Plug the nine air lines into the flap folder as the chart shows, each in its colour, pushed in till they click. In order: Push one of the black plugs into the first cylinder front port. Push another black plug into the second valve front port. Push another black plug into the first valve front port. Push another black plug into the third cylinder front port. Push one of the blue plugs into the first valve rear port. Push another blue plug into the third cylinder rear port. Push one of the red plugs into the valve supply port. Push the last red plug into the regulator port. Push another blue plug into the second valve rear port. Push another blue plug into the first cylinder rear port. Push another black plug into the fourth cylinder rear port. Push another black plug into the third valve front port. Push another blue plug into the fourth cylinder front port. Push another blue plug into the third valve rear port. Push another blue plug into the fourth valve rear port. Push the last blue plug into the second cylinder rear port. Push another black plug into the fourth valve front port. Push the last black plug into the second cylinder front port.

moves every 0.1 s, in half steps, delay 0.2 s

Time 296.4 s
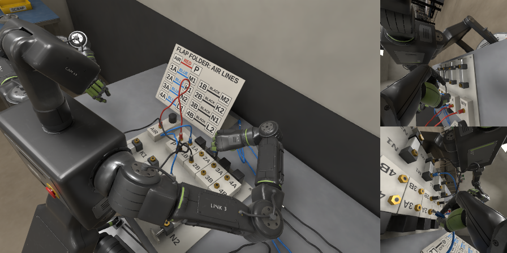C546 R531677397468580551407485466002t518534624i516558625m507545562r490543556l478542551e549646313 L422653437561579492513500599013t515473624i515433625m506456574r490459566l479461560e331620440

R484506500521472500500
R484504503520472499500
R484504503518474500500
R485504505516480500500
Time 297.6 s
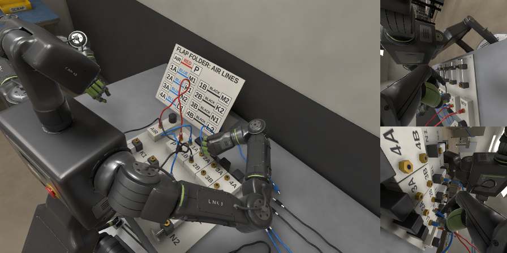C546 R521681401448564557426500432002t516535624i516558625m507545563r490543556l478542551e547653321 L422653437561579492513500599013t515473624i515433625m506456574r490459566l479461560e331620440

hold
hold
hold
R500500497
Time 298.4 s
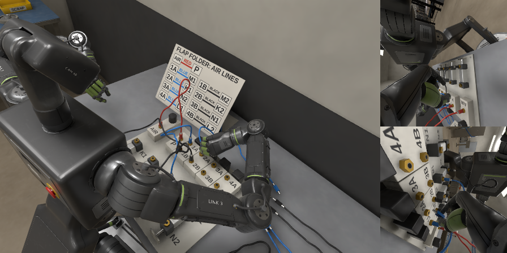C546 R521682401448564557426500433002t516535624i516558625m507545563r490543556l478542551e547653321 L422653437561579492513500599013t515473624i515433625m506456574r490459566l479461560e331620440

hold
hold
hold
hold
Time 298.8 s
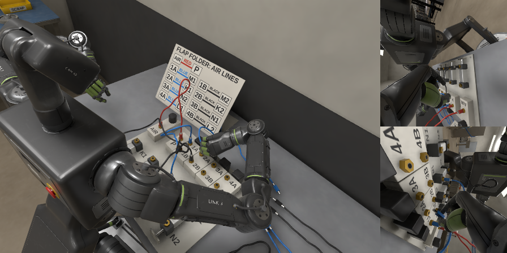C546 R521682401448564557426500433002t516534624i516558625m507545563r490543556l478542551e547653321 L422653437561579492513500599013t515473624i515433625m506456574r490459566l479461560e331620440

hold
hold
hold
hold
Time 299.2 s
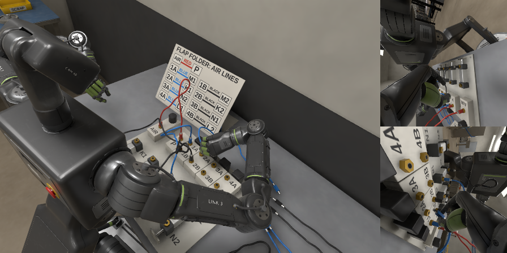C546 R521682401448564557426500433002t516534624i516558625m507545563r490543556l478542551e547653321 L422653437561579492513500599013t515473624i515433625m506456574r490459566l479461560e331620440

hold
hold
hold
hold
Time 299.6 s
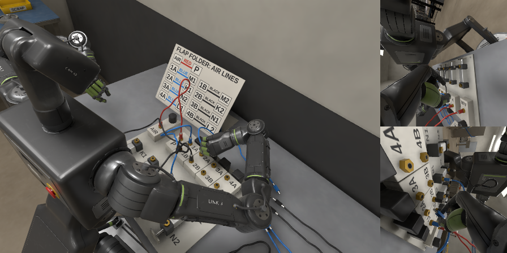C546 R521682401448564557426500433002t516534624i516558625m507545563r490543556l478542551e547653321 L422653437561579492513500599013t515473624i515433625m506456574r490459566l479461560e331620440

hold
hold
hold
hold
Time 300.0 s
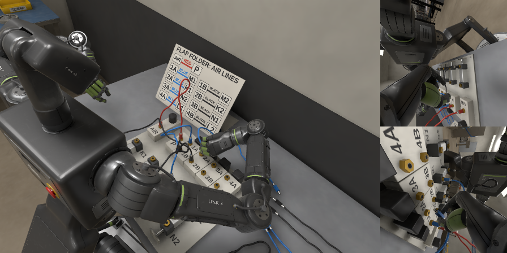C546 R521682401448564557426500433002t516534624i516558625m507545563r490543556l478542551e547653321 L422653437561579492513500599013t515473624i515433625m506456574r490459566l479461560e331620440

hold
hold
hold
hold
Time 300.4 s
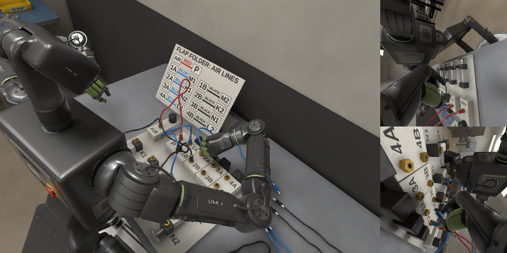C546 R521682401448564557426500433002t516534624i516558625m507545563r490543556l478542551e547653321 L422653437561579492513500599013t515473624i515433625m506456574r490459566l479461560e331620440

hold
hold
hold
hold
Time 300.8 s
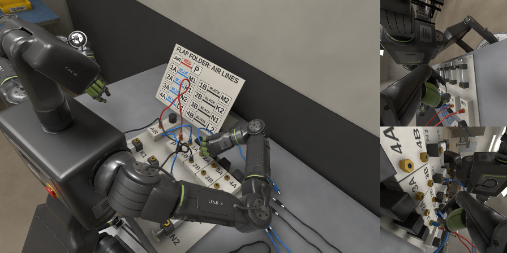C546 R521682401448564557426500433002t516534624i516558625m507545563r490543556l478542551e547653321 L422653437561579492513500599013t515473624i515433625m506456574r490459566l479461560e331620440

hold
hold
hold
hold
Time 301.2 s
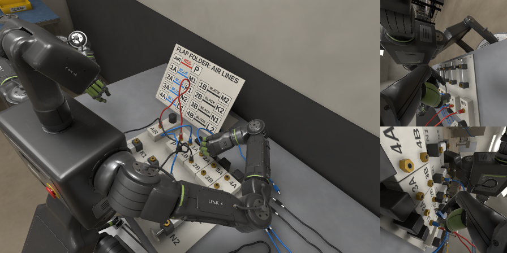C546 R521682401448564557426500433002t516534624i516558625m507545563r490543556l478542551e547653321 L422653437561579492513500599013t515473624i515433625m506456574r490459566l479461560e331620440

hold
hold
hold
hold
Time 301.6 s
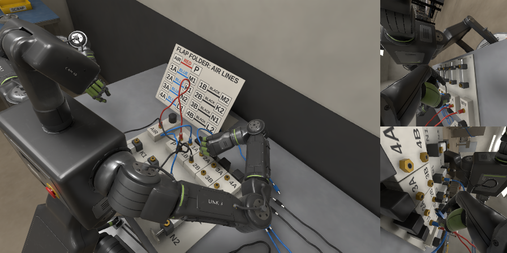C546 R521682401448564557426500433002t516534624i516558625m507545563r490543556l478542551e547653321 L422653437561579492513500599013t515473624i515433625m506456574r490459566l479461560e331620440

hold
hold
hold
hold
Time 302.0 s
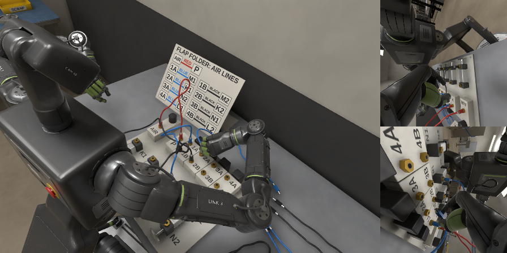C546 R521682401448564557426500433002t516534624i516558625m507545563r490543556l478542551e547653321 L422653437561579492513500599013t515473624i515433625m506456574r490459566l479461560e331620440

hold
hold
hold
hold
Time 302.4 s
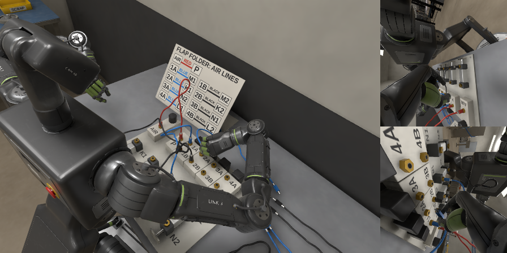C546 R521682401448564557426500433002t516534624i516558625m507545563r490543556l478542551e547653321 L422653437561579492513500599013t515473624i515433625m506456574r490459566l479461560e331620440

hold
hold
hold
hold
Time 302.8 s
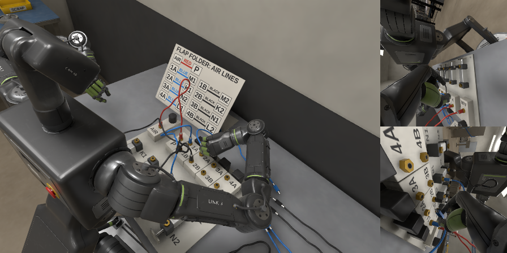C546 R521682401448564557426500433002t516534624i516558625m507545563r490543556l478542551e547653321 L422653437561579492513500599013t515473624i515433625m506456574r490459566l479461560e331620440

hold
hold
hold
hold
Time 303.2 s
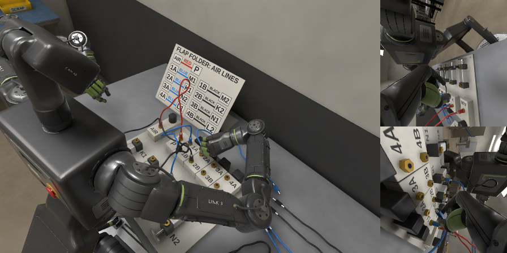C546 R521682401448564557426500433002t516534624i516558625m507545563r490543556l478542551e547653321 L422653437561579492513500599013t515473624i515433625m506456574r490459566l479461560e331620440

hold
hold
hold
hold
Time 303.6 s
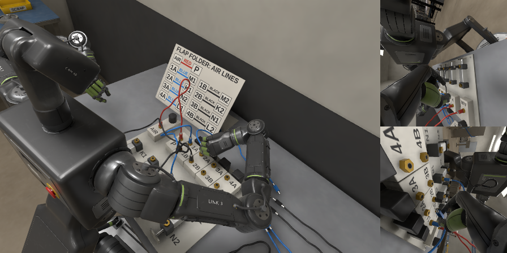C546 R521682401448564557426500433002t516534624i516558625m507545563r490543556l478542551e547653321 L422653437561579492513500599013t515473624i515433625m506456574r490459566l479461560e331620440

hold
hold
hold
hold
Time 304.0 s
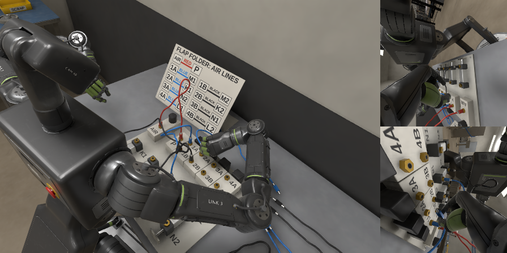C546 R521682401448564557426500433002t516534624i516558625m507545563r490543556l478542551e547653321 L422653437561579492513500599013t515473624i515433625m506456574r490459566l479461560e331620440

hold
hold
hold
hold
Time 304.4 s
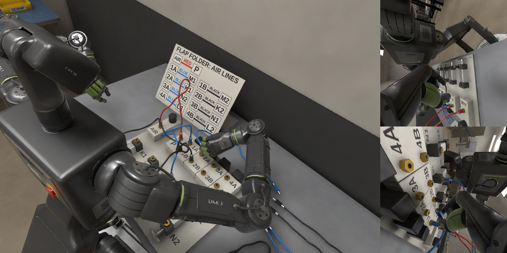C546 R521682401448564557426500433002t516534624i516558625m507545563r490543556l478542551e547653321 L422653437561579492513500599013t515473624i515433625m506456574r490459566l479461560e331620440

R486502515
R474508531
R470512536e493506532
R475514529
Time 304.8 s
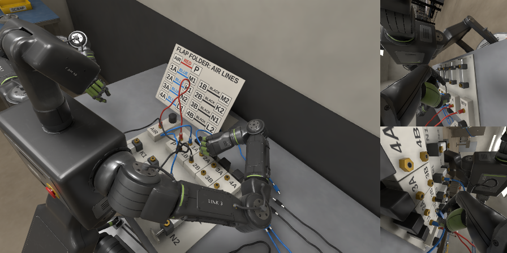C546 R520682402448564557426500433002t516534624i516558625m507545563r490543556l478542551e546654322 L422653437561579492513500599013t515473624i515433625m506456574r490459566l479461560e331620440

R484516519t502514496
R492520507
R496522501
R496520501
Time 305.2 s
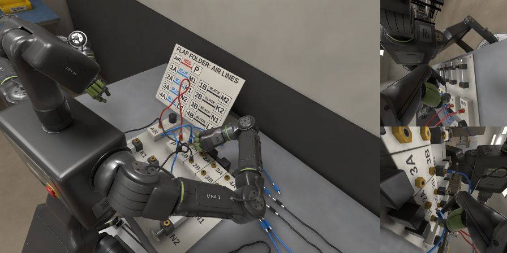C546 R515686409448564556426500432002t517535624i516558625m507545563r490543556l478542551e545656329 L422653437561579492513500599013t515473624i515433625m506456574r490459566l479461560e331619440

R497512500
hold
R499498498t499513495
hold
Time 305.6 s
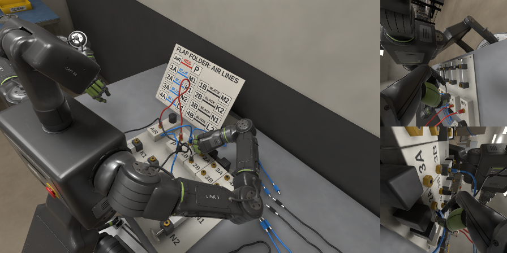C546 R514690410448564557426500433002t518535624i516558625m507545563r490543556l478542551e544657329 L422653437561579492513500599013t515473624i515433625m506456574r490459566l479461560e331619440

hold
hold
hold
hold
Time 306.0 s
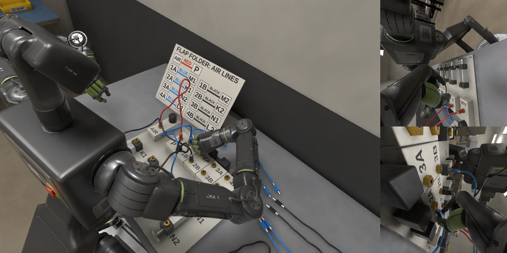C546 R514690410448564557426500433002t518534624i516558625m507545563r490543556l478542551e544657329 L422653437561579492513500599013t515473624i515433625m506456574r490459566l479461560e331619440

hold
hold
hold
Rt498513496
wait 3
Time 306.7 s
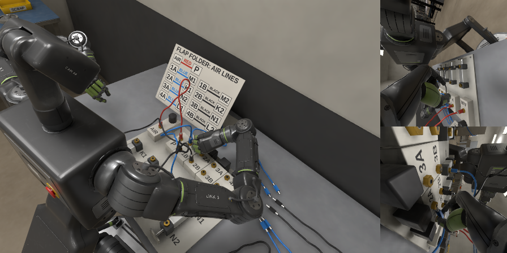C546 R514690410448564557426500433002t518534624i516558625m507545563r490543556l478542551e544657329 L422653437561579492513500599013t515473624i515433625m506456574r490459566l479461560e331619440

hold
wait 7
Rt497513496i502486495
hold
hold
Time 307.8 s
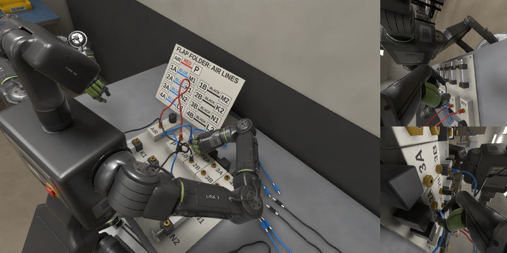C546 R514690410448564557426500433002t517534624i516558625m507545563r490543556l478542551e544657329 L422653437561579492513500599013t515473624i515433625m506456574r490459566l479461560e331619440

hold
R505496496
R508494493
R506490492
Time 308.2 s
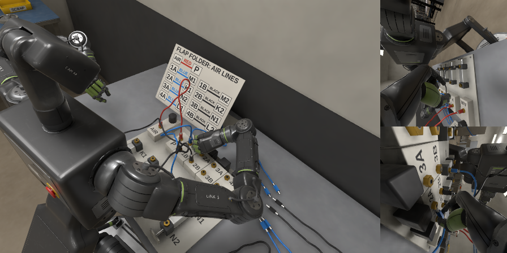C546 R514690410448564557426500433002t516534624i516558625m507545563r490543556l478542551e544657329 L422653437561579492513500599013t515473624i515433625m506456574r490459566l479461560e331619440

R503488492t500515495i503484494
R503488492t501514496i503486495
R505490490
R506490492
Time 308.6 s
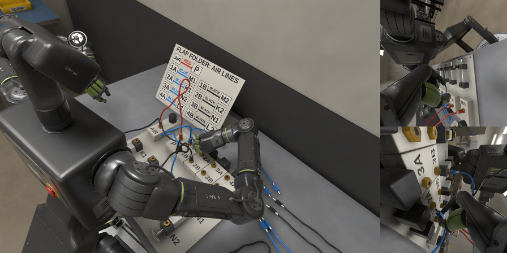C546 R515688409448564557426500433002t515534624i516557625m507545563r490543556l478542551e544657328 L422653437561579492513500599013t515473624i515433625m506456574r490459566l479461560e331619440

R506492492
R505492490
R505492490
R507494489
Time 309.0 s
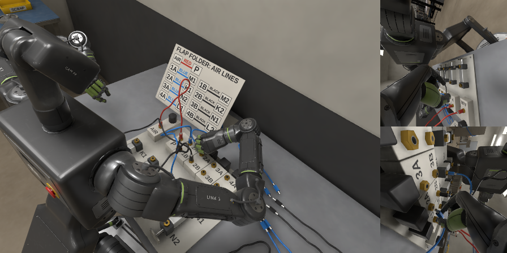C546 R517686407448564557426500433002t515534624i517558625m507545563r490543556l478542551e545656327 L422653437561579492513500599013t515473624i515433625m506456574r490459566l479461560e331619440

R508496488
R508496488t502514495
R507496489
R507498489
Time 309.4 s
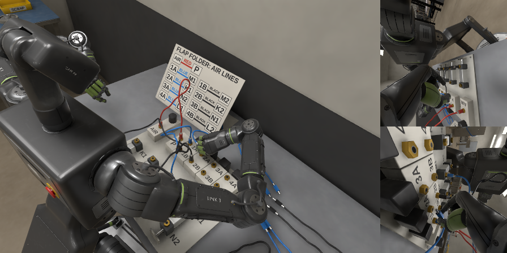C546 R518686405448564557426500433002t515534624i517558625m507545563r490543556l478542551e545655325 L422653437561579492513500599013t515473624i515433625m506456574r490459566l479461560e331619440

R506498492
R503498495
Rt503513496
hold
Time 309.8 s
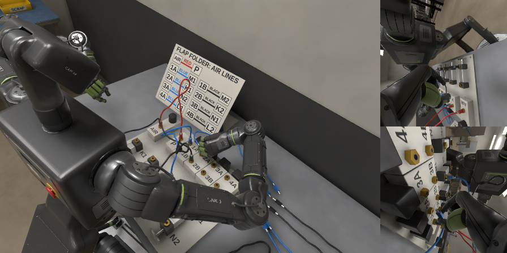C546 R520685404448564557426500433002t515535624i517558625m507545563r490543556l478542551e546655324 L422653437561579492513500599013t515473624i515433625m506456574r490459566l479461560e331619440

hold
hold
hold
hold
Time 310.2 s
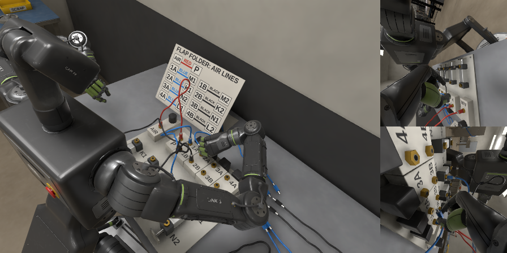C546 R520685404448564557426500433002t517534624i517558625m507545563r490543556l478542551e546655324 L422653437561579492513500599013t515473624i515433625m506456574r490459566l479461560e331619440

hold
hold
hold
hold
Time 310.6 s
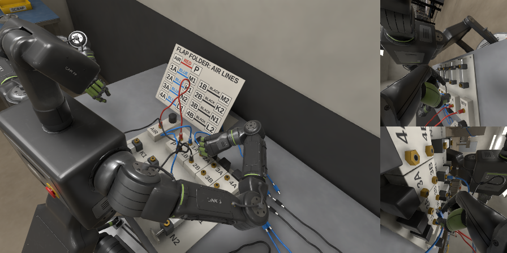C546 R520685404448564557426500433002t517534624i517558625m507545563r490543556l478542551e546655324 L422653437561579492513500599013t515473624i515433625m506456574r490459566l479461560e331619440

R491504511
R478510524
R475512529
R477510525t503514496i501487495e495504525
R485510516
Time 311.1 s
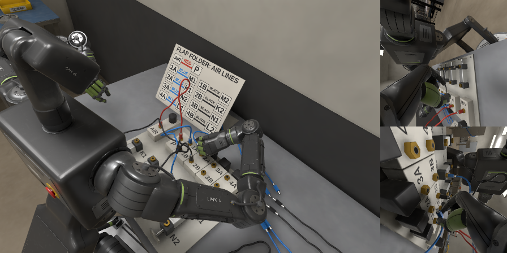C546 R517687406448564557426500432002t517534624i517558625m507545563r490543556l478542551e545656326 L422653437561579492513500599013t515473624i515433625m506456574r490459566l479461560e331619440

R494508505
R499510498
R500510497
Rt500513495
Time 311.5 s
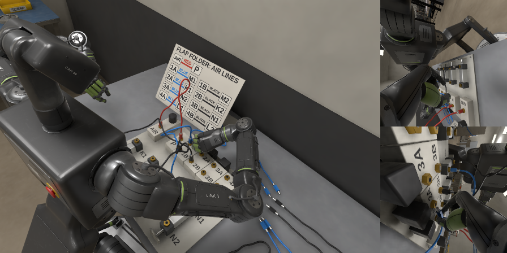C546 R514689411448564557426500432002t519534624i517558625m507545563r490543556l478542551e544657330 L422653437561579492513500599013t515473624i515433625m506456574r490459566l479461560e331619440

R500500497
R502498493
R507498489
hold
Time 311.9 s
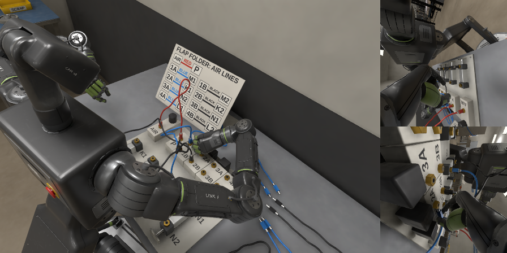C546 R514691410448564557426500433002t519534624i517558625m507545563r490543556l478542551e544657330 L422653437561579492513500599013t515473624i515433625m506456574r490459566l479461560e331619440

hold
R502496496t499513496i502486495
R502492493
R502488493
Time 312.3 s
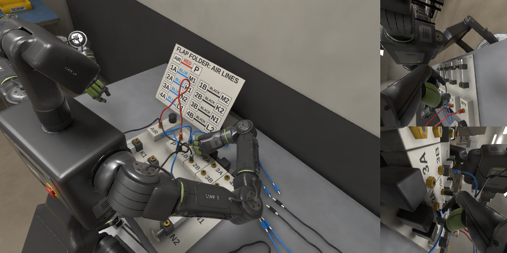C546 R515691409448564557426500433002t519535624i516558625m507545563r490543556l478542551e544657329 L422653437561579492513500599013t515473624i515433625m506456574r490459566l479461560e331619440

R503488495
R505488493
R505488493t498512496i502485494
R503490495t498515495i503482493
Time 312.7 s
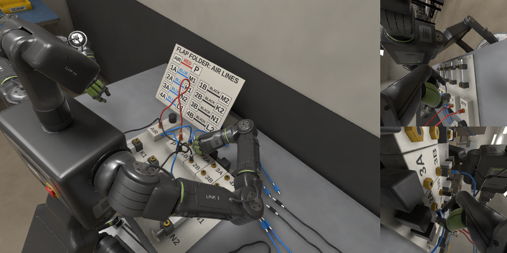C546 R515689409448564557426500433002t519535624i516558626m507545563r490543556l478542551e544657328 L422653437561579492513500599013t515473624i515433625m506456574r490459566l479461560e331619440

Rt498517494i504479491
Rt498520492i504477489
Rt499522490i505474487
Rt499525489i505472485
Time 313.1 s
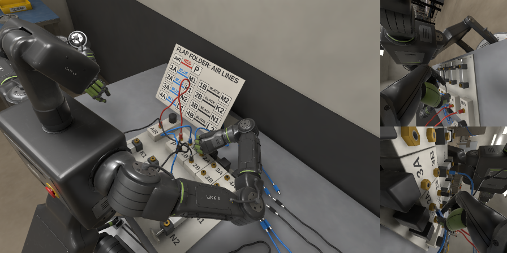C546 R515688408448564557426500433000t519537624i517557625m507545563r490543556l478542551e545656327 L422653437561579492513500599013t515473624i515433625m506456574r490459566l479461560e331619440

Rt499525488i505470484
Rt498521491i505474487
Rt499524489i506472485
Rt499525488i506470484
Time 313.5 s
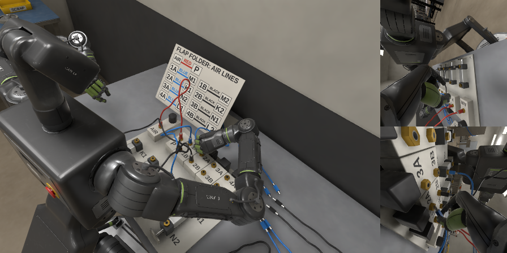C546 R516688408448564557426500433000t519538623i516557625m507545563r490543556l478542551e545656327 L422653437561579492513500599013t515473624i515433625m506456574r490459566l479461560e331619440

Rt498525488
hold
R504500499
R510500505
R512498505
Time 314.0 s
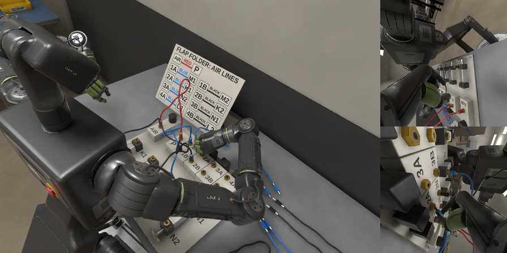C546 R516688408448564557426500433000t519538623i516557625m507545563r490543556l478542551e545656327 L422653437561579492513500599013t515473624i515433625m506456574r490459566l479461560e331619440

R513498502
R511496498
R510494494t495523489
R509494489
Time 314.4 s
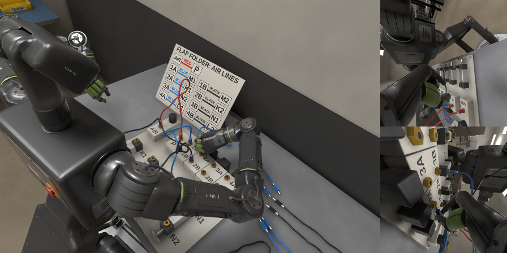C546 R517688409448564557426500433000t520539623i516557625m507545563r490543556l478542551e544656329 L422653437561579492513500599013t515473624i515433625m506456574r490459566l479461560e331619440

R510494487
hold
Rt494523489i507469482
R503498495
